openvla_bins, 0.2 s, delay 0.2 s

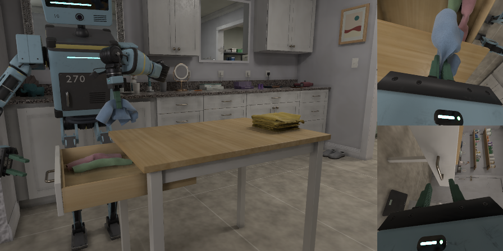R -617 157 947, 96 22 -19, 22 -97 -5, 42. L -298 -85 1076, 9 98 18, -45 -12 88, 6. Base. Camera 1017, -1 -98 -18

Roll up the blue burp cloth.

128 128 128 128 128 128 97 141 128 144 132 129 125 16 128 128 128
